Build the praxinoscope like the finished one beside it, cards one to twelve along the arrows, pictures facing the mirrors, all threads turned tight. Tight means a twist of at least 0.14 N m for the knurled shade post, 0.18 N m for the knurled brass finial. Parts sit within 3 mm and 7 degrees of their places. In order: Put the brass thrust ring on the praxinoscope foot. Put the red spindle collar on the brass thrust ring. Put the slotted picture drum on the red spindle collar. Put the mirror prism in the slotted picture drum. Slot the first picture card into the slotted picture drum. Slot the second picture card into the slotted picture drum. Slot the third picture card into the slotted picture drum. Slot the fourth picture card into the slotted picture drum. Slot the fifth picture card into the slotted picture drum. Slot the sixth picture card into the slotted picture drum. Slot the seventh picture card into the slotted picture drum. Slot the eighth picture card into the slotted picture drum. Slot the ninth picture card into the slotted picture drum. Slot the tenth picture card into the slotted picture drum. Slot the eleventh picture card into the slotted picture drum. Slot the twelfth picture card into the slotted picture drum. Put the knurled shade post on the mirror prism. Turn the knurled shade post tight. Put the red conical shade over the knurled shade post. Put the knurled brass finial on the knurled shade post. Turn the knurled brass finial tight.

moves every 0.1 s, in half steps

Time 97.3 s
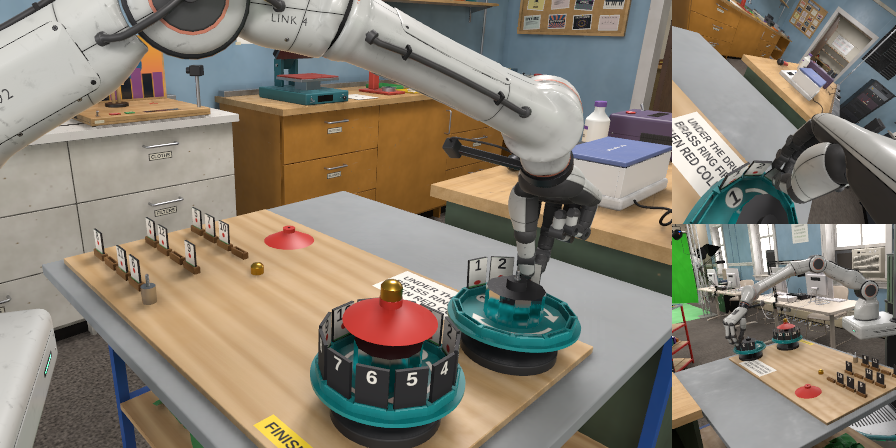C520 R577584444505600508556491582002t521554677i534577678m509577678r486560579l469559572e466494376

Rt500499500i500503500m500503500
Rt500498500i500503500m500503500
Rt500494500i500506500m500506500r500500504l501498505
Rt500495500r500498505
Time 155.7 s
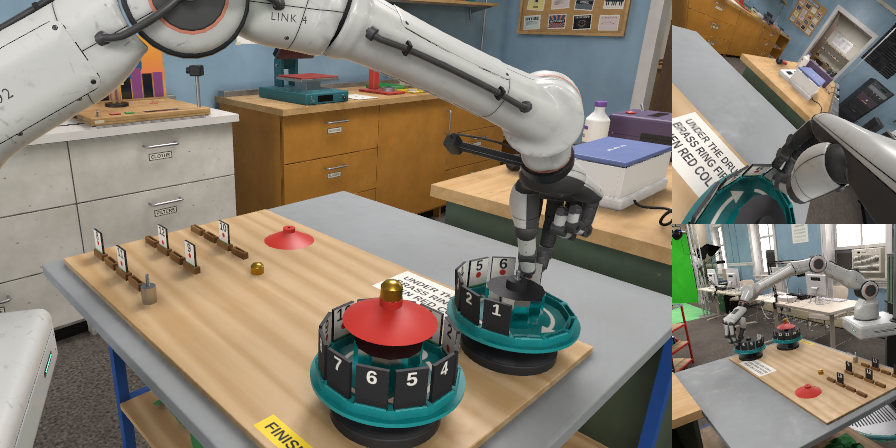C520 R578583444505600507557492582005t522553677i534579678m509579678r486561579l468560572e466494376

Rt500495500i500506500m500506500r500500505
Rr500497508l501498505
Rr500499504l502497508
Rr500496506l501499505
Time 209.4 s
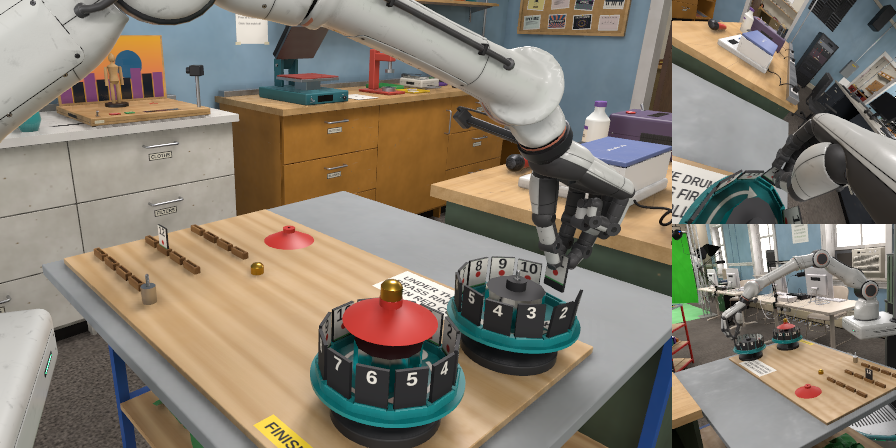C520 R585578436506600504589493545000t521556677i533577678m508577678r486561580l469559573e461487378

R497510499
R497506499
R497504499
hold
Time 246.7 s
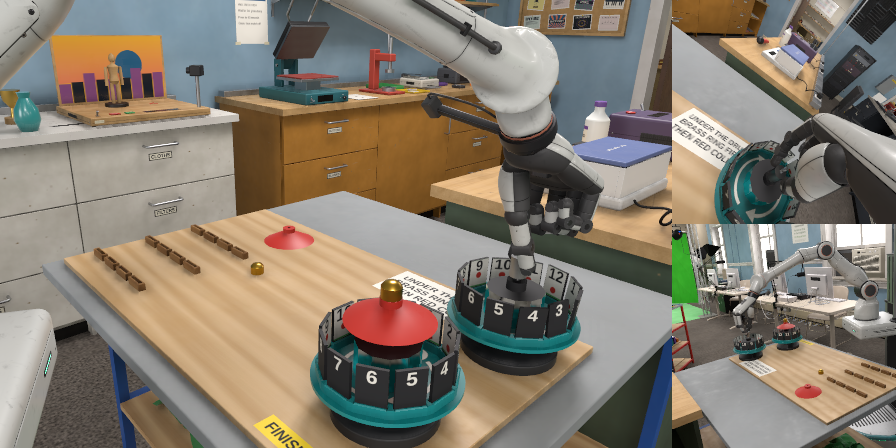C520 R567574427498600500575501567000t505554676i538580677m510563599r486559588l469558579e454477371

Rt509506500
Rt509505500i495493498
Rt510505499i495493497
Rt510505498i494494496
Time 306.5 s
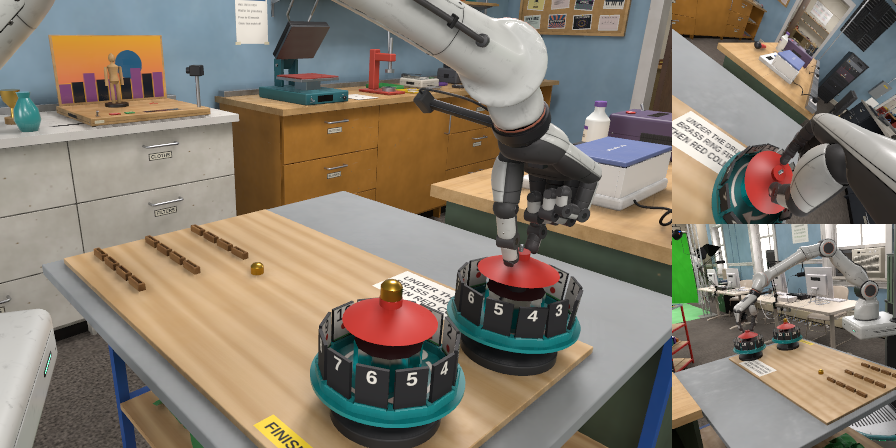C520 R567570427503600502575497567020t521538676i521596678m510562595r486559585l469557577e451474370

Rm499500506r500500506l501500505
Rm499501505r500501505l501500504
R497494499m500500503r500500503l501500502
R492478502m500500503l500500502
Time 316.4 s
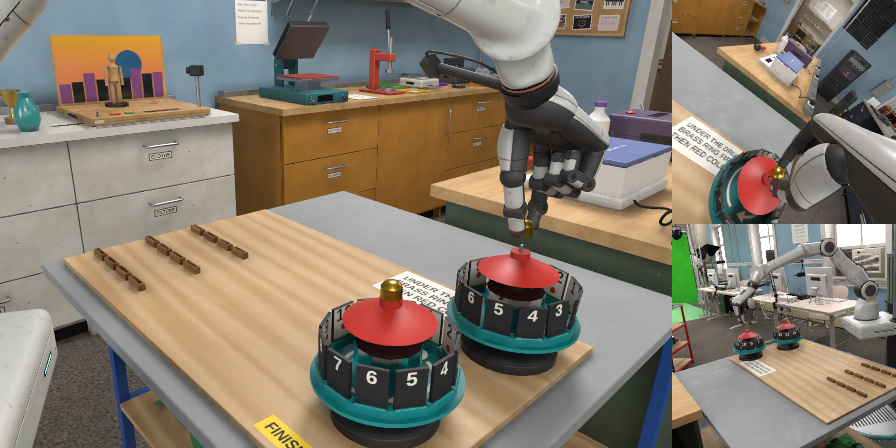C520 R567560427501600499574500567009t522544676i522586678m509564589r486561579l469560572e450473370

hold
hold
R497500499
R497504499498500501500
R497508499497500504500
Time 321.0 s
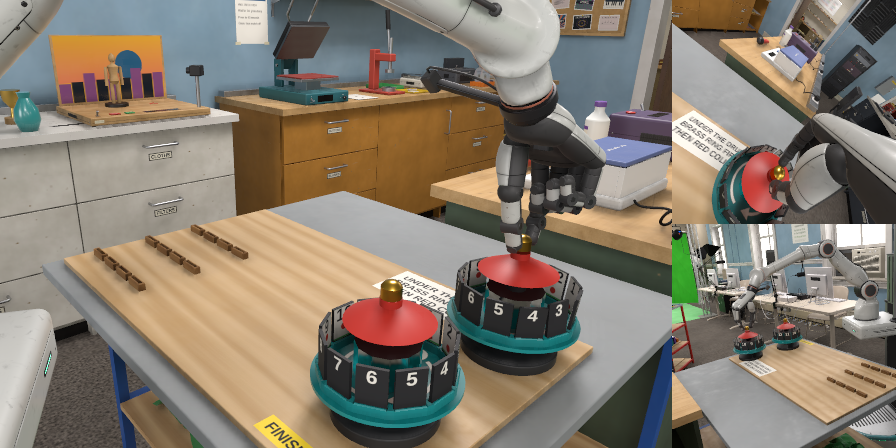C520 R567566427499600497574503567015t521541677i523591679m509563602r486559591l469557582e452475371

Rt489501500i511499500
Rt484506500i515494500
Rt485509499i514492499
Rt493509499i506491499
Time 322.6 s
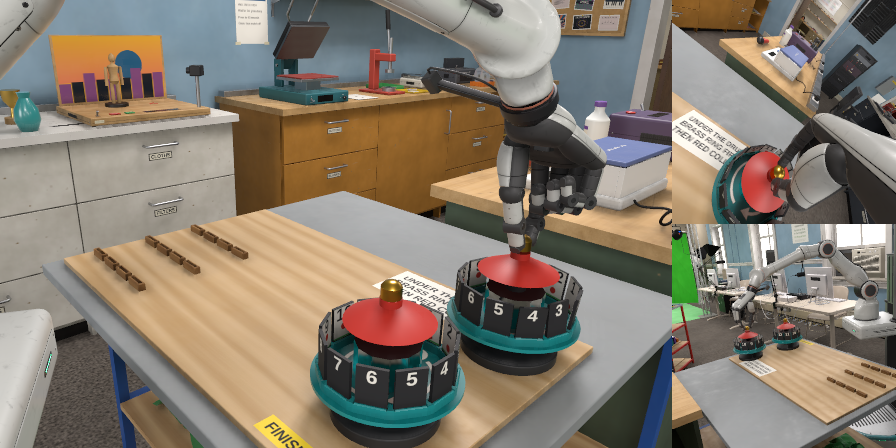C520 R567566427499600496574503567008t521546676i522587679m509563602r486559591l469557582e452475371

Rt502496500i499503500
Rt501495500i500505500
Rt498496500i502503500
Rt491499500i508501500
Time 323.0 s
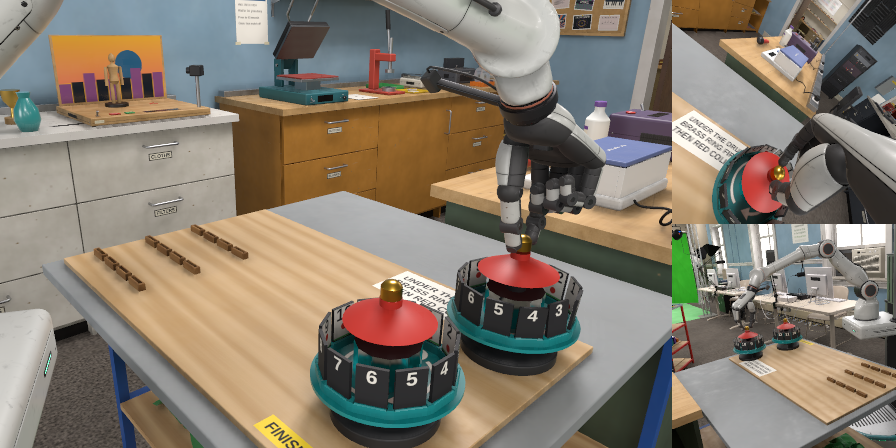C520 R567566427499600496574503567015t520540676i524591679m509563602r486559591l469557582e452475371

Rt485504500i514496500
Rt484508500i515492500
Rt490509500i510492500
Rt499510500i501491499
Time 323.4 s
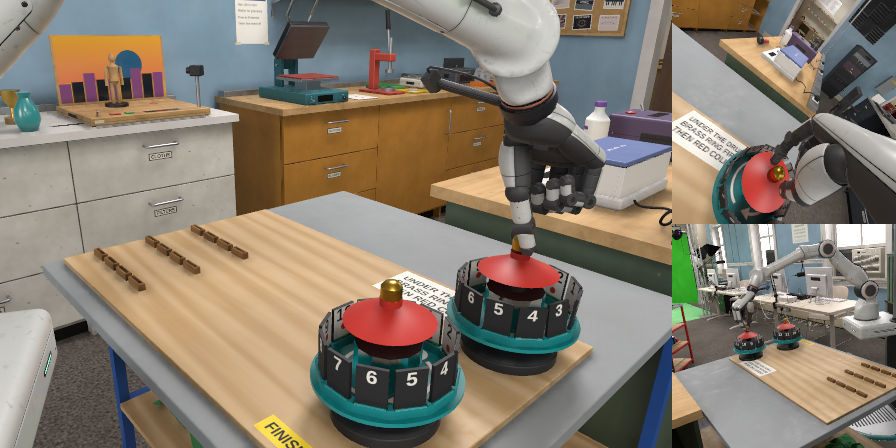C520 R567566427499600496574503567003t503549676i541583679m509563602r486559591l469557582e452475371

Rt507512499i494488497
Rt510513498i493487496
Rt511507499i495490497
Rt511506499i495491497
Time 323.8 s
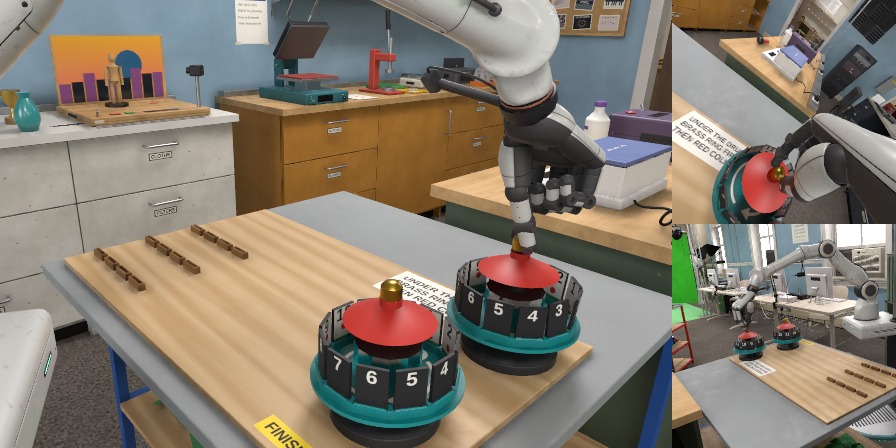C520 R567566427499600496574503567000t507553676i537581679m509563602r486559591l469557582e452475371

Rt512506498i494491496
Rt512507498i493491496
Rt513508497i493490495
Rt513509497i493489496
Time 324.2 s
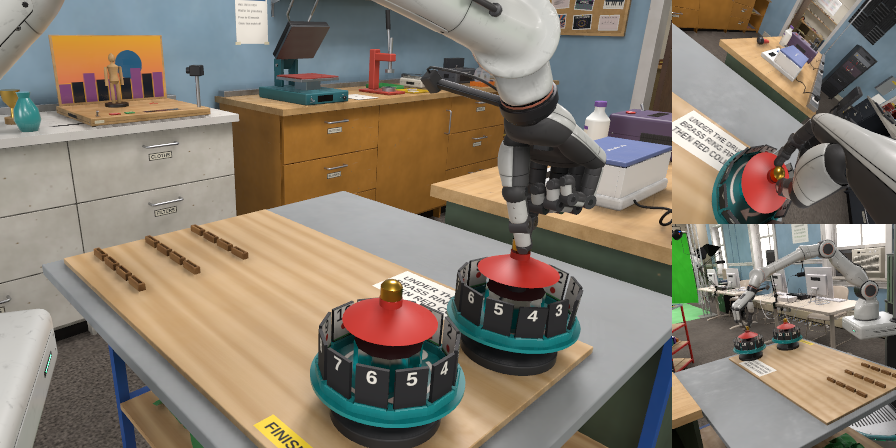C520 R567566427499600497574503567005t512548676i530585679m509563602r486559591l469557582e452475371

Rt513511496i494488495
Rt512512496i496487496
Ri498487496
Rt503498500i498501500
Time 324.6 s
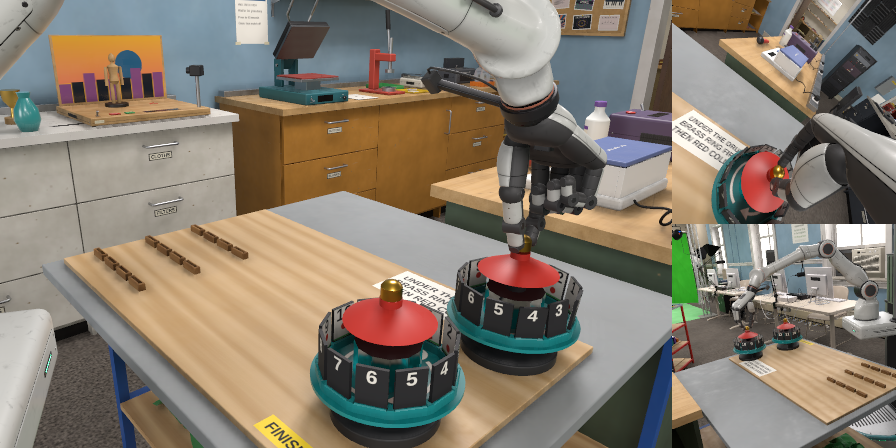C520 R567566427499600497574503567008t523546676i523587679m509563602r486559591l469557582e452475371

Rt500495500i499504500
Rt498495500i500504500
Rt493497500i505502500
Rt487502500i512498500
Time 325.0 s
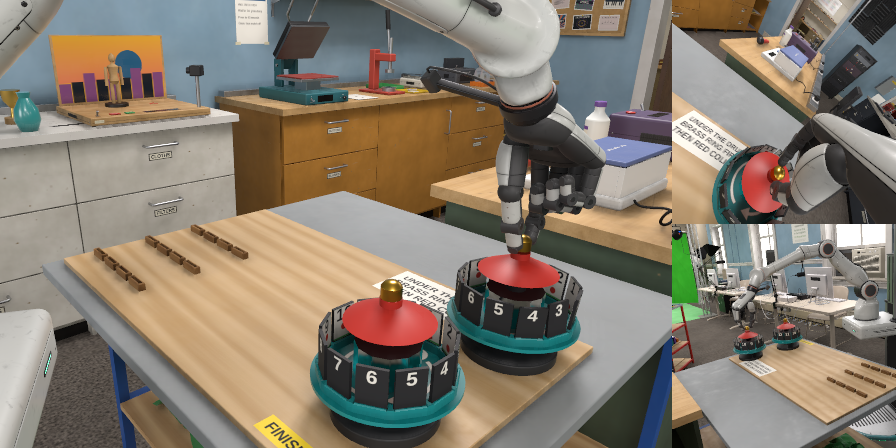C520 R567566427499600496574503567015t518540676i526591679m509563602r486559591l469557582e452475371

Rt484507500i516494500
Rt487509500i513492500
Rt495509500i504491499
Rt505511499i497489497
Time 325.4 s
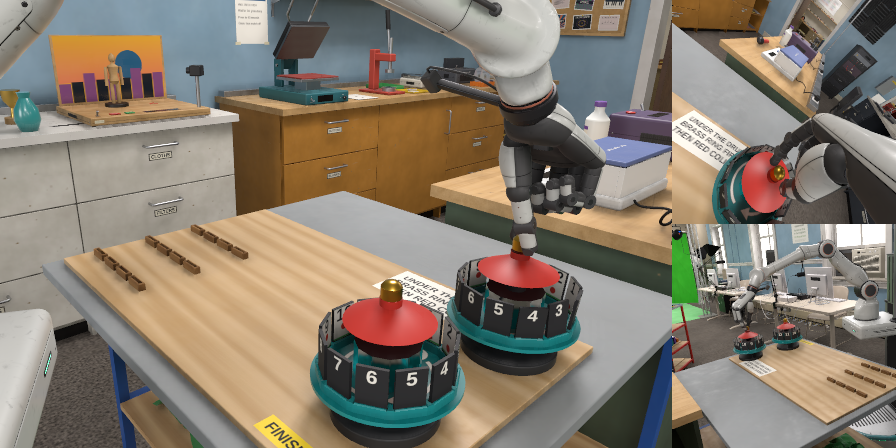C520 R567566427499600496574503567000t504551677i540581679m509563602r486559591l469557582e452475371

Rt510513498i493487496
Rt511507499i494490497
Ri495491497
Rt511506499i494491497
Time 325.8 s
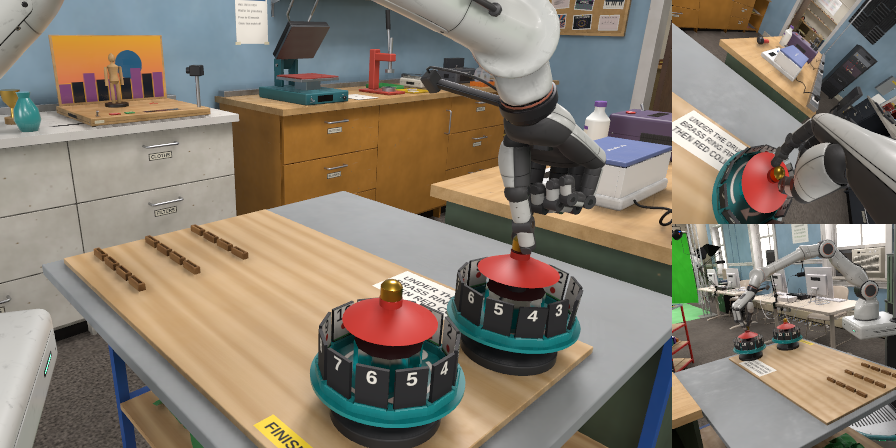C520 R567566427499600496574503567000t508552677i537581679m509563602r486559591l469557582e452475371

Rt512507498i494491496
Rt513508497i493491496
Rt513509497i493490496
Rt513510496i493489495
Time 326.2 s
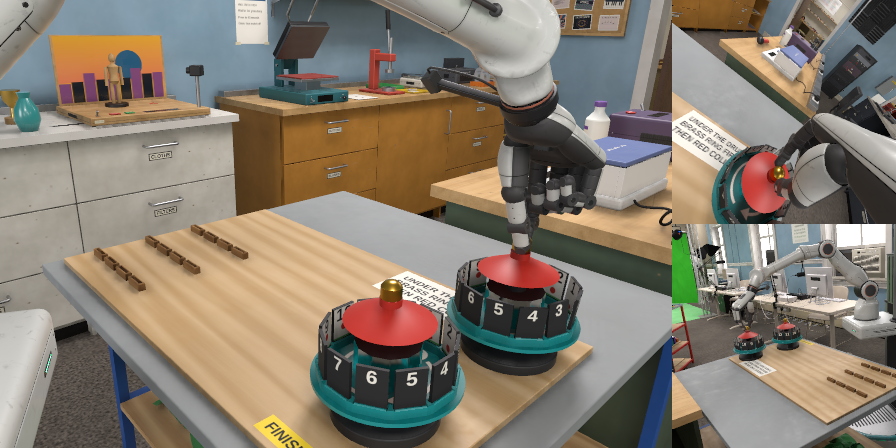C520 R567566427499600496574503567006t515547677i528585679m509563602r486559591l469557582e452475371

Rt512512496i495488495
Rt510513496i497487496
Rt503499500i497501500
Rt501496500i498503500
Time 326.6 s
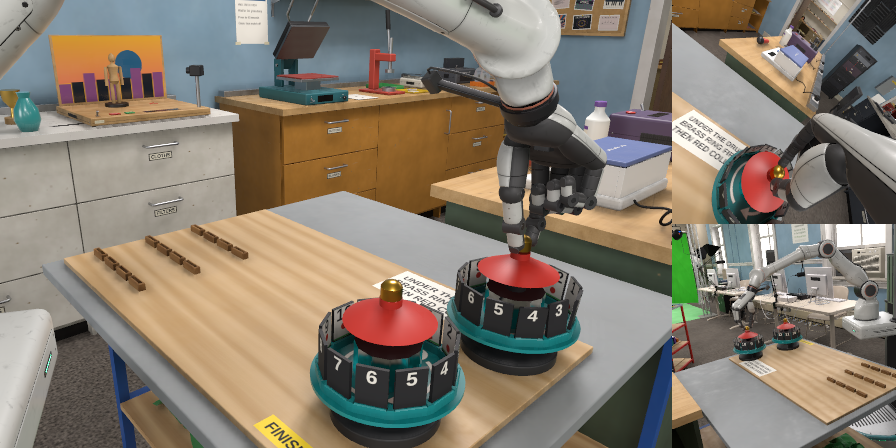C520 R567566427499600497574503567010t521545677i522588679m509563602r486559591l469557582e452475371

Rt501494500i500504500
Rt497496500i503503500
Rt490500500i510500500
Rt484505500i515496500
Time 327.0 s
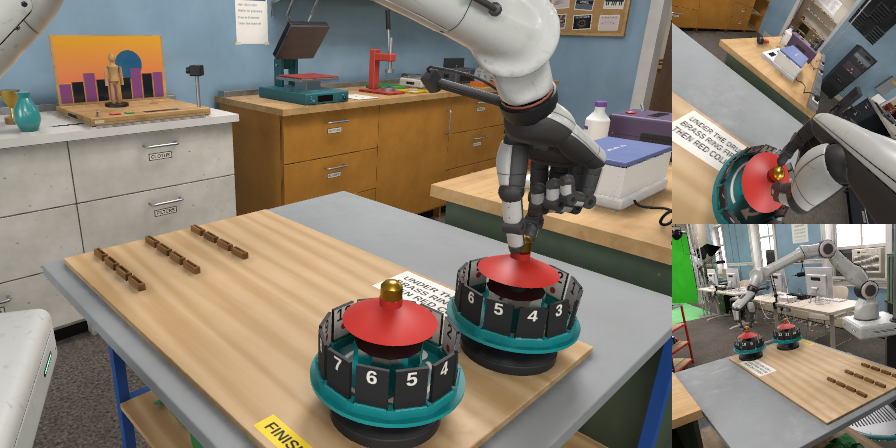C520 R567566427499600496574503567014t514541677i529590679m509563602r486559591l469557582e452475371

Rt485509500i515492500
Rt492509499i508492499
Rt501511499i499490498
Rt508512499i494487497
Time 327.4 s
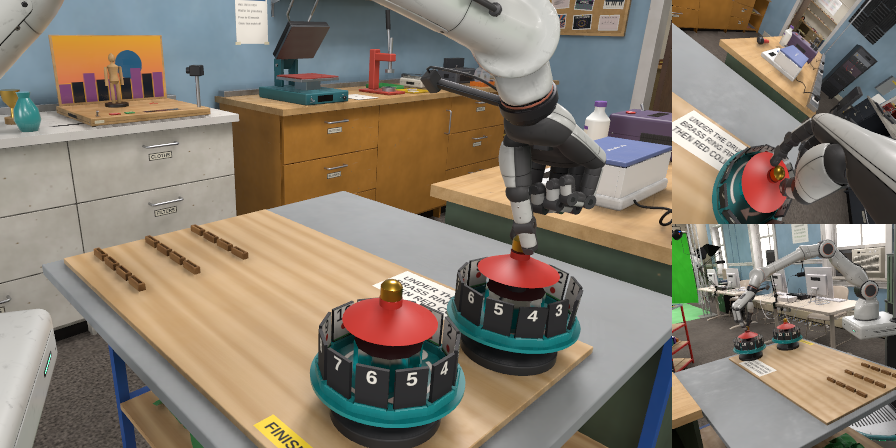C520 R567566427498600496574503567000t505553676i539581678m509563602r486559591l469557582e452475371

Rt510512499i493487497
Rt511507499i495490497
Rt511506499i495491497
Rt512506498i494491496
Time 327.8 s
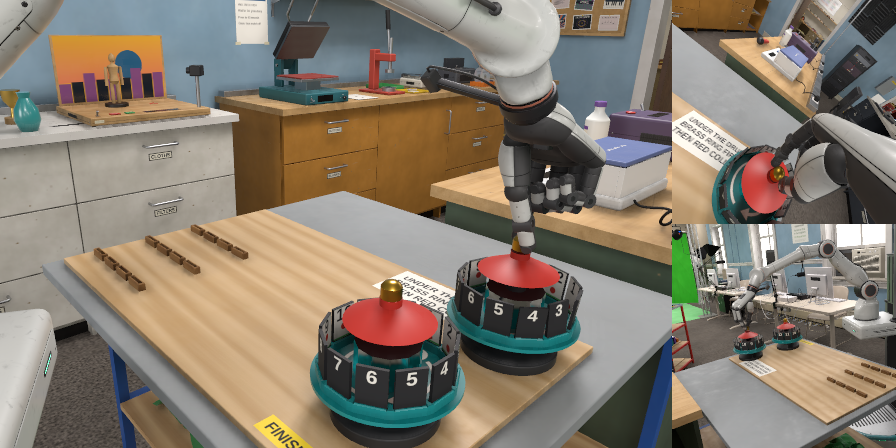C520 R567566427499600497574503567000t508551676i536581679m509563602r486559591l469557582e452475371

Rt513507498i493491496
Rt513508497i492490495
Rt513510496i493489495
Rt512511496i494488495
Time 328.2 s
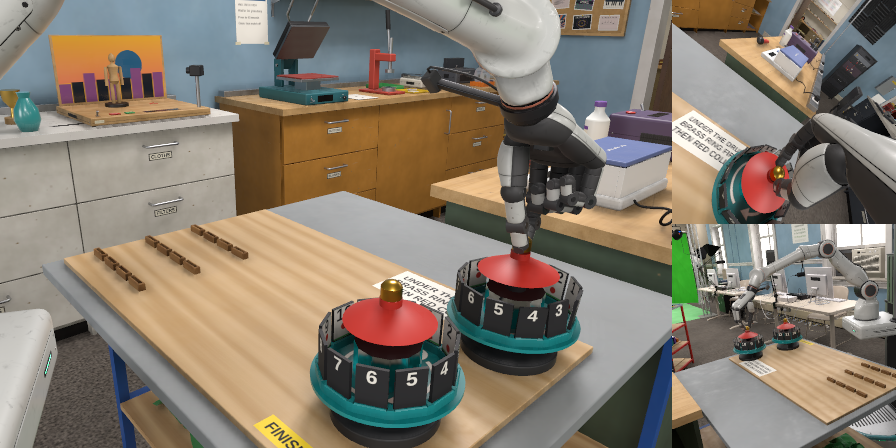C520 R567566427499600496574503567007t517547676i527586679m509563602r486559591l469557582e452475371

Rt510512496i496487496
Rt508513496
Rt501497500i498502500
Rt500494500i499505500
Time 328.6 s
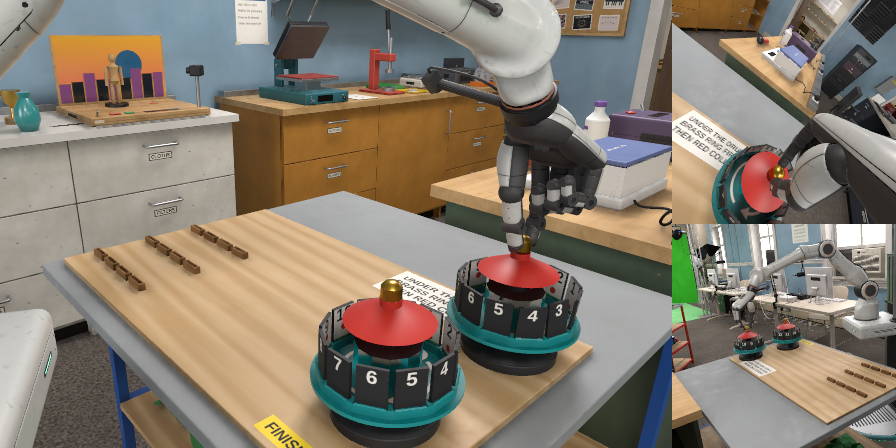C520 R567566427498600496574503567010t522544676i522588679m509563602r486559591l469557582e452475371

Rt498495500i501504500
Rt493498500i507502500
Rt486503500i513497500
Rt483507500i515493500
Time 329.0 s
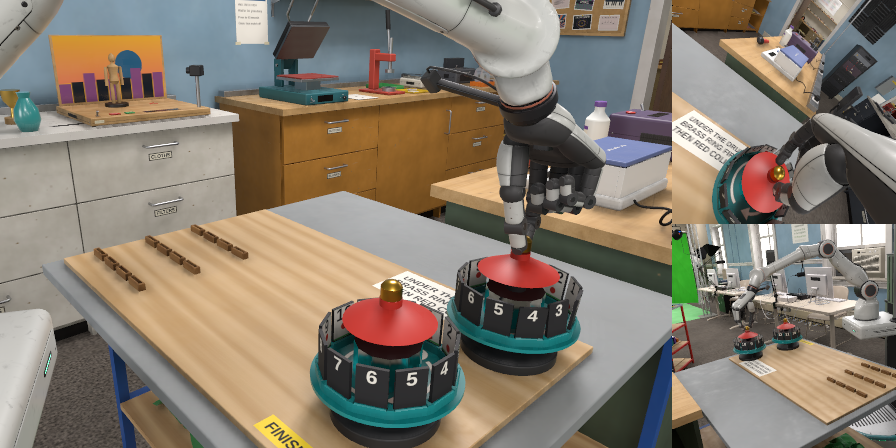C520 R567566427499600496574503567012t511542676i533589679m509563602r486559591l469557582e452475371

Rt488509500i511492500
Rt497510500i503491499
Rt506512499i496488497
Rt510513498i493487496
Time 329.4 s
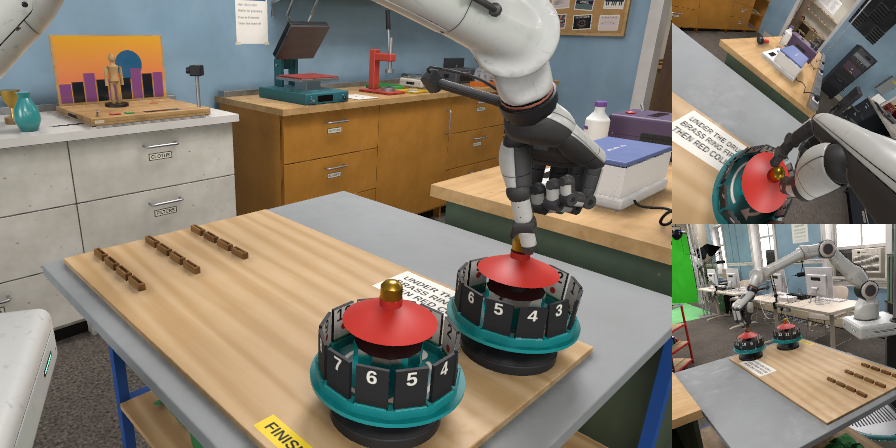C520 R567566427498600496574504567000t505553676i538580678m509563602r486559591l469557582e452475371

Rt511507499i494490497
Rt511506499i495491497
R499498498t512506499i495491497
Rt512507498i494491496
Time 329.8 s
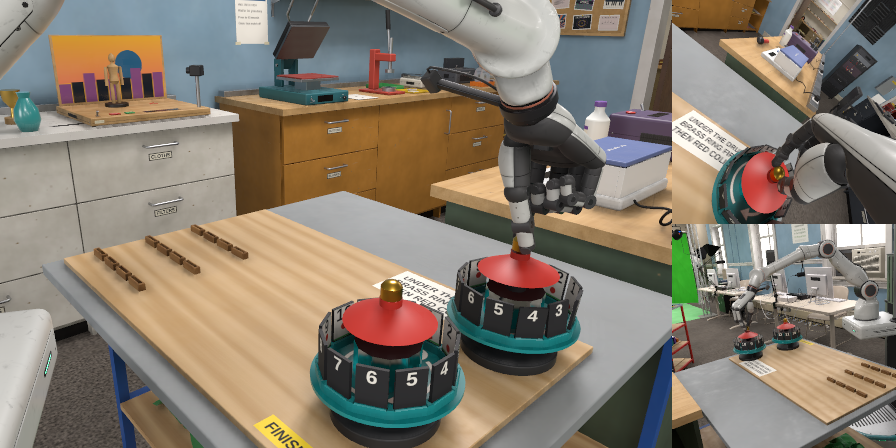C520 R567566427499600496574503567001t509551677i535582679m509563602r486559591l469557582e452475371

Rt513508497i493491495
Rt513509496i493490495
Rt513510496i494489495
Rt512512496i495488496
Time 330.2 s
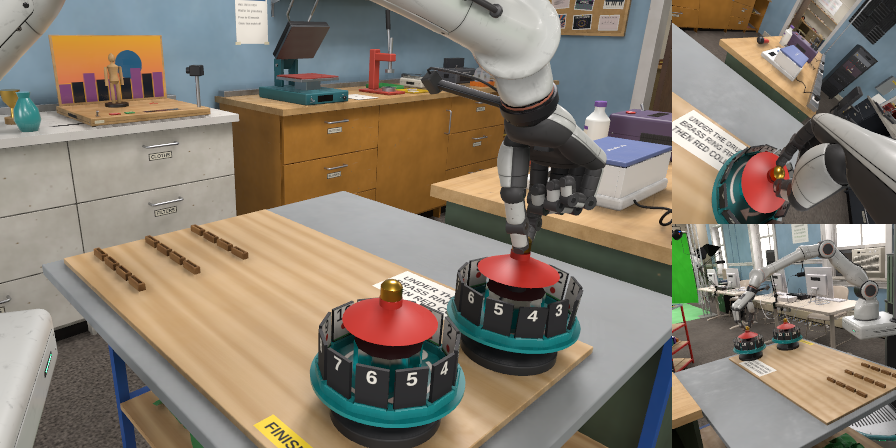C520 R567566427499600496574504567007t517546676i526586678m509563602r486559591l469557582e452475371

hold
Rt504498500i497501500
Rt502495500i499504500
Rt501495500i500505500
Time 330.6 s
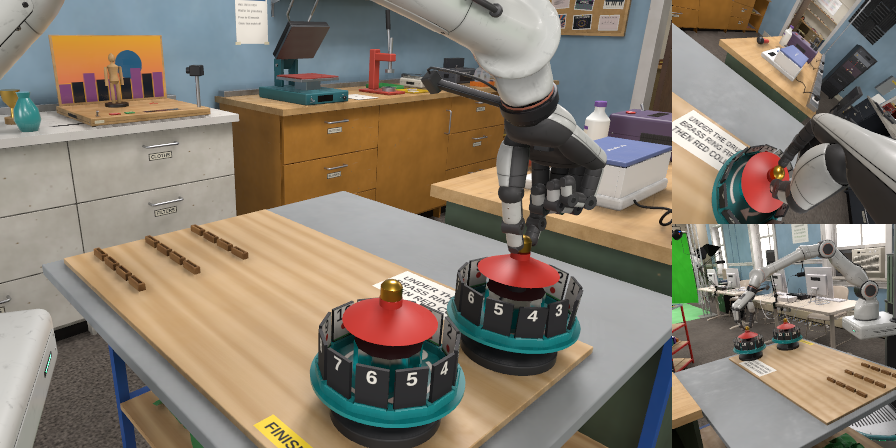C520 R567566427499600497574503567012t522542676i522589679m509563602r486559591l469557582e452475371

Rt496497500i504503500
Rt489501500i511499500
Rt484506500i515494500
Rt485508500i514492500
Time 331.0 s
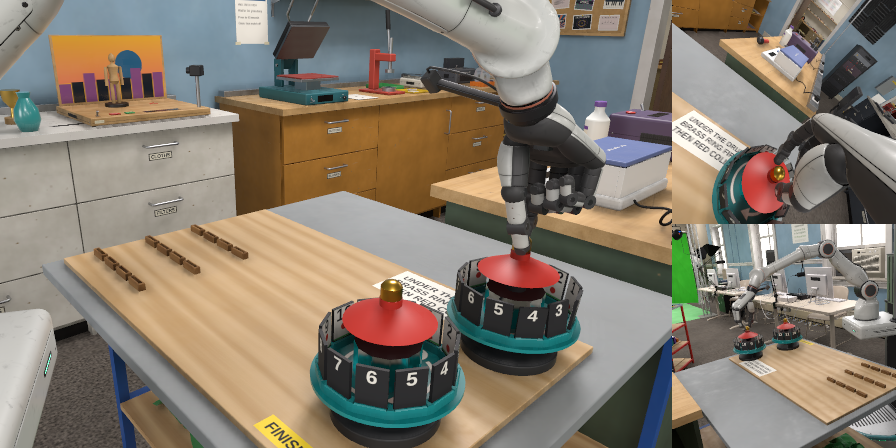C520 R567566427499600496574503567010t507544676i536587679m509563602r486559591l469557582e452475371

Rt493509500i506492500
Rt503511499i498490498
Rt509513498i493487496
Rt512508499i494490497
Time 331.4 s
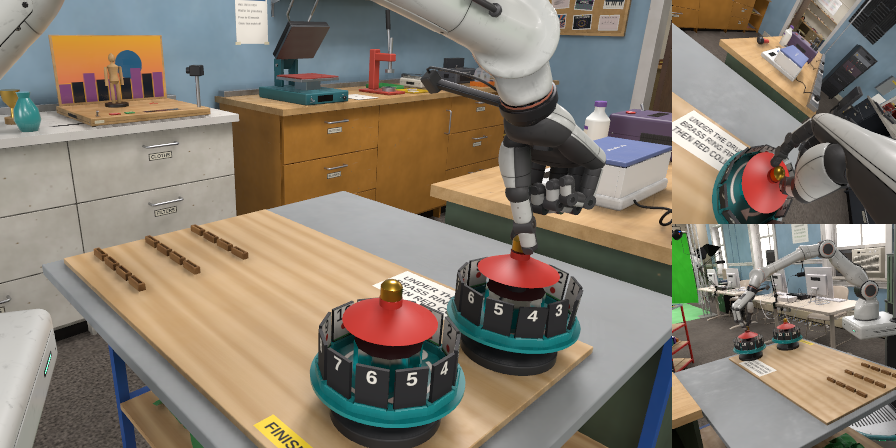C520 R567566427498600496574503567000t506553676i538580678m509563602r486559591l469557582e452475371

hold
Rt511506499i495491497
Rt511507498i494490496
Rt512508498i493490496
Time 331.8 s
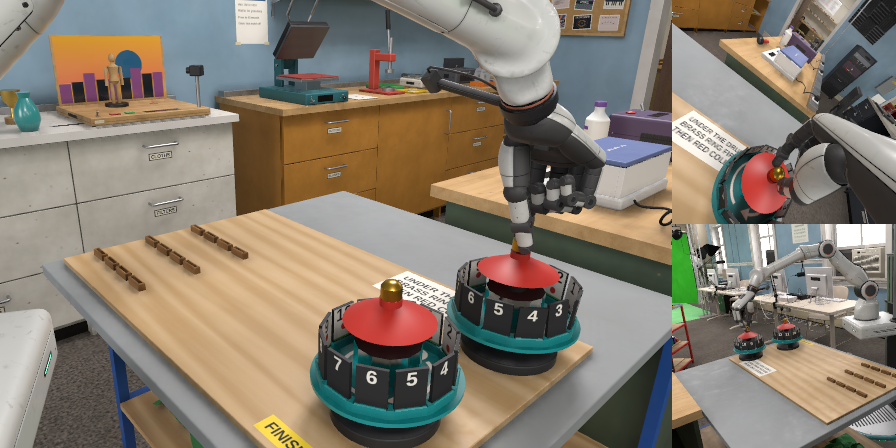C520 R567566427499600497574503567002t510549676i534583679m509563602r486559591l469557582e452475371

Rt513509497i493490495
Rt513510496i493489495
Rt512512496i494488496
Rt510513496i496487496
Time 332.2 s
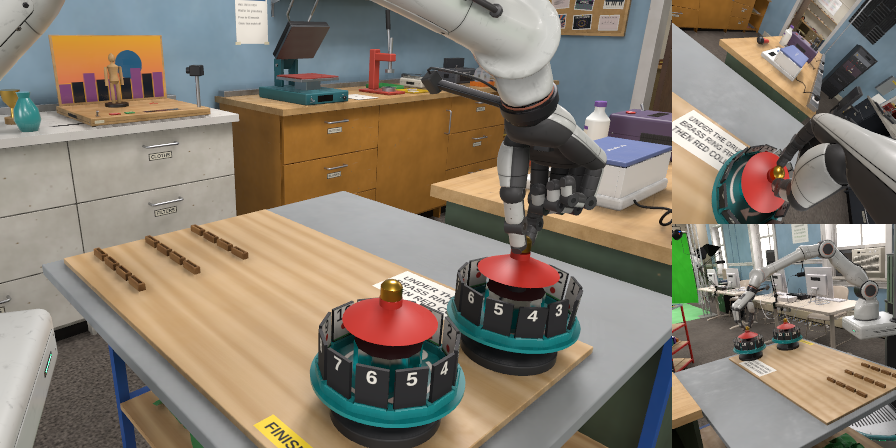C520 R567566427499600496574504567008t520546676i524586679m509563602r486559591l469557582e452475371

Rt504499500i497500500
Rt501496500i498503500
Rt501495500i500505500
Rt498496500i502503500
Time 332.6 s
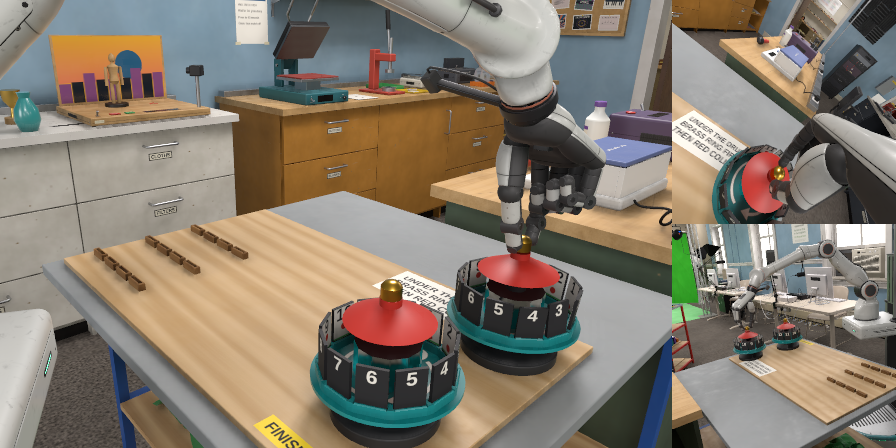C520 R567566427498600496574503567014t522541677i522590679m509563602r486559591l469557582e452475371

Rt491499500i508501500
Rt485504500i514496500
Rt484508500i515493500
Rt490509499i509492499
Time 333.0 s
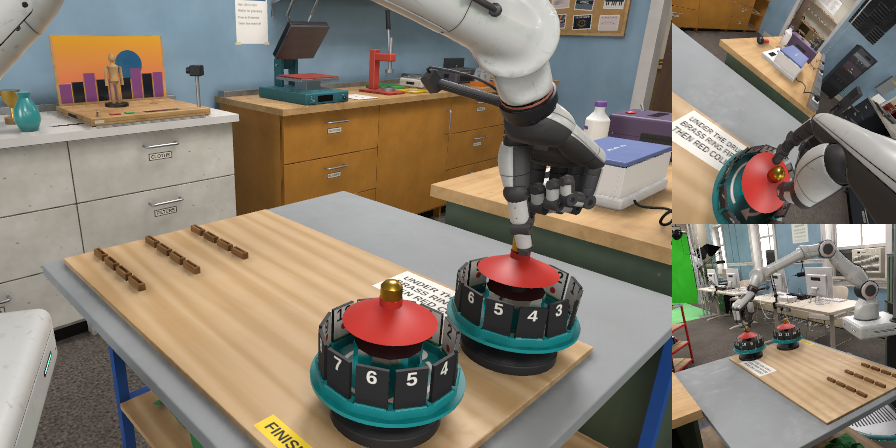C520 R567566427499600496574503567007t504546677i539586679m509563602r486559591l469557582e452475371

Rt499510499i501490498
Rt507512499i495488497
Rt511513499i494487497
Rt511507500i495491498
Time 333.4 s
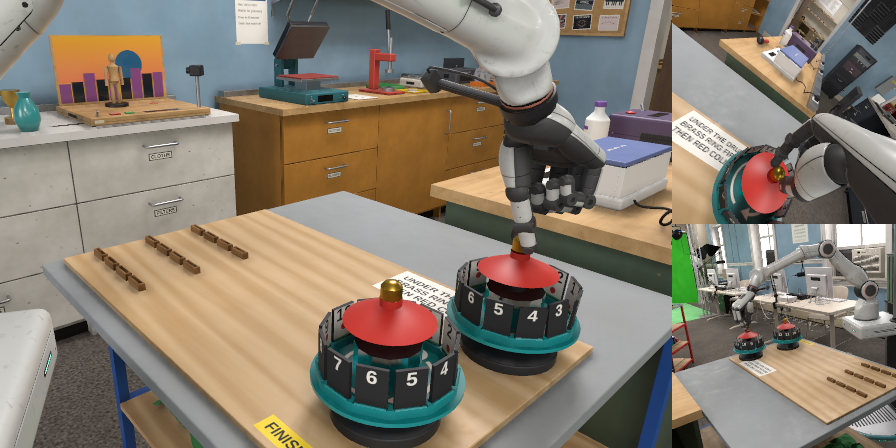C520 R567566427499600496574503567000t506553676i538580679m509563602r486559591l469557582e452475371

Rt511506499i495491497
Rt512506498i494491496
Rt512507498i493491496
Rt513508497i493491495
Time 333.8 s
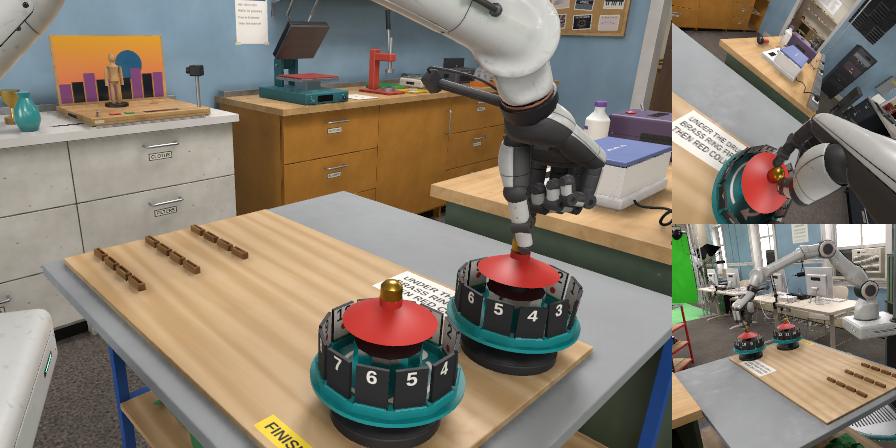C520 R567566427499600496574503567003t510549676i533584679m509563602r486559591l469557582e452475371

Rt514509497i493490496
Rt513510496i494488495
Rt512512496i495487496
hold
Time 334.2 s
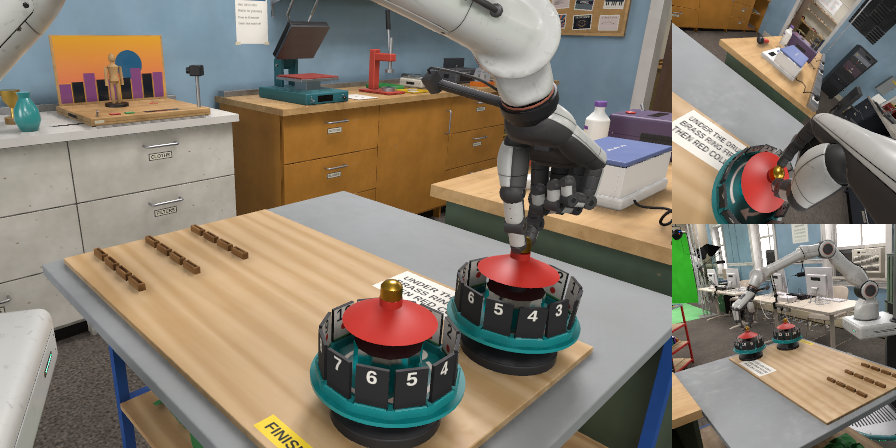C520 R567566427499600496574504567008t520546676i523586679m509563602r486559591l469557582e452475371

Rt503498500i498502500
Rt501495500i499504500
Rt500495500i500505500
R497498499t495497500i506502500
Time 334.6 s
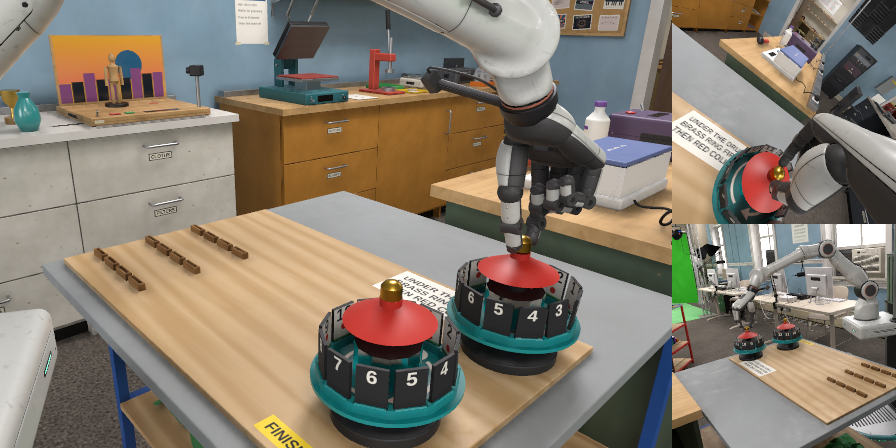C520 R567566427498600496574503567015t521541676i522591679m509563602r486559591l469557582e452475371

Rt487502500i512499500
Rt483507500i515494500
Rt486508500i512492500
Rt496509500i505491499
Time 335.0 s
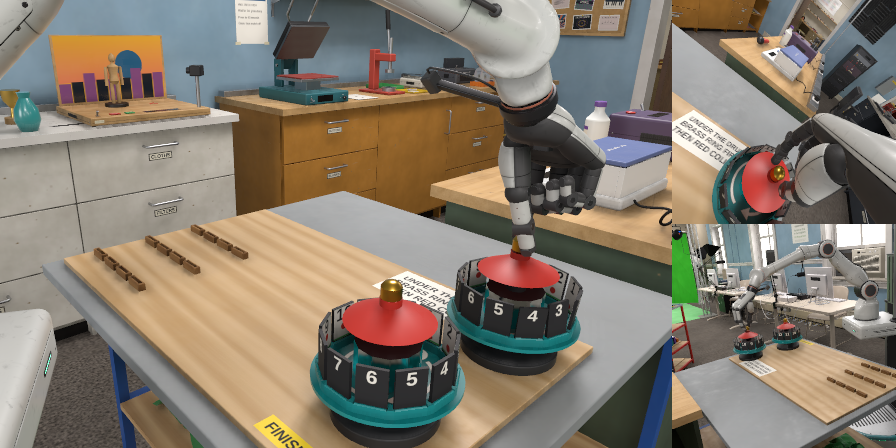C520 R567566427499600496574503567005t503547677i540584679m509563602r486559591l469557582e452475371

Rt505511499i497489498
Rt510513498i493487496
Rt511508499i494490497
hold
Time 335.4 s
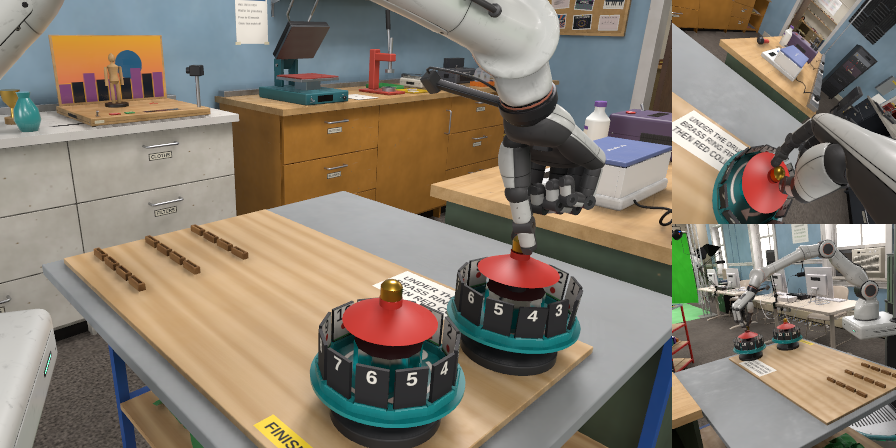C520 R567566427499600496574503567000t507552676i537581679m509563602r486559591l469557582e452475371

Rt512507499i495491497
Rt512507498i494490496
Rt513508497i493490495
Rt513509496i493490495
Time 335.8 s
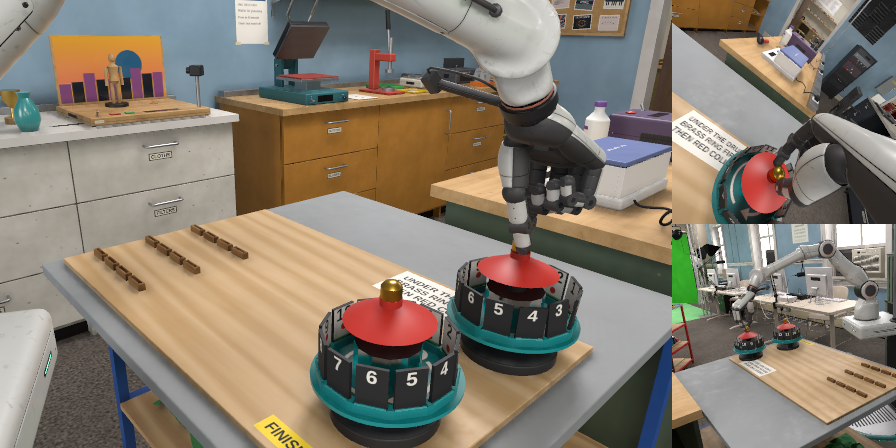C520 R567566427499600496574503567005t513548677i532585679m509563602r486559591l469557582e452475371

Rt512511496i493489495
Rt511512496i494488496
Rt509513496
Rt503499500i497500500
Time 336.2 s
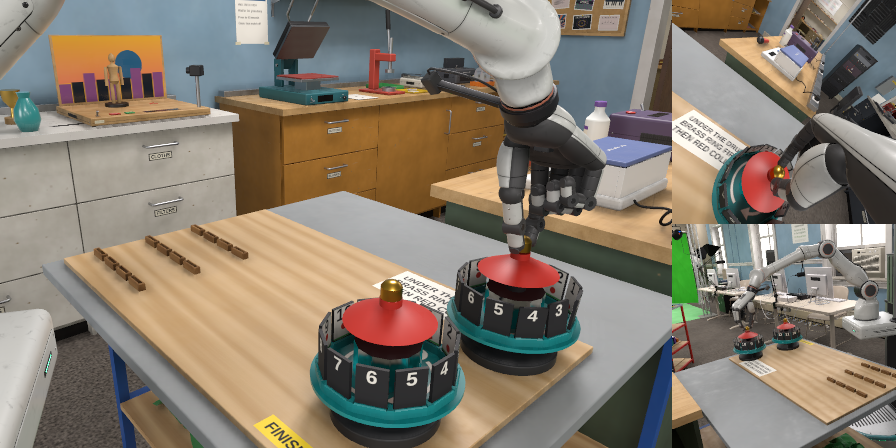C520 R567566427498600496574504567008t522546676i523587679m509563602r486559591l469557582e452475371

Rt501496500i499503500
Rt500494500i499504500
Rt497496500i503503500
Rt490500500i510500500
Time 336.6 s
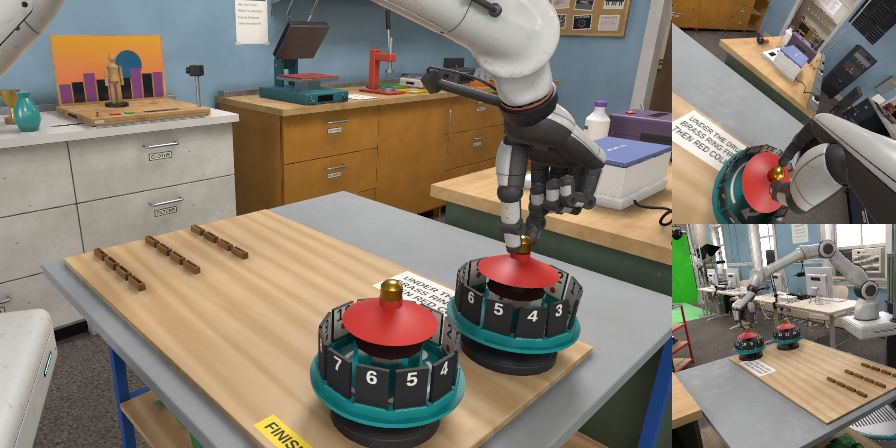C520 R567566427499600496574503567015t520540677i524591679m509563602r486559591l469557582e452475371

Rt484505500i515496500
Rt484509500i514492500
Rt492509499i508492499
Rt502511499i500490498
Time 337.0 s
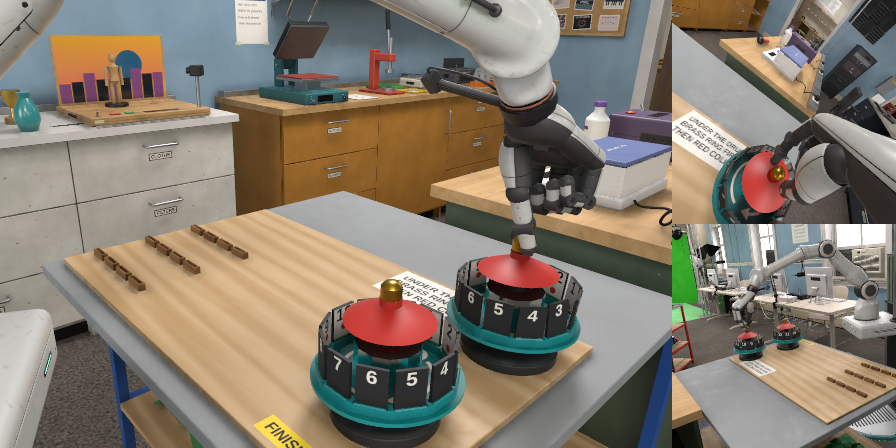C520 R567566427499600496574503567002t503549676i540582678m509563602r486559591l469557582e452475371

Rt509512499i495488497
Rt510512499i493487497
Rt510507499i494491497
Rt511506499
